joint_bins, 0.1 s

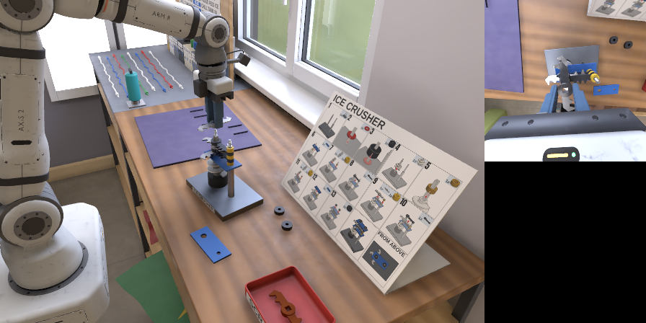R joints -16 9 103 0 68 2, 498 128 219, 1 0 -100, 25 -97 0, 27. Torso joints 405. Camera 266 -694 643, 29 79 -54, 94 -35 0

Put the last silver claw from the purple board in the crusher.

128 129 129 128 126 128 0 128
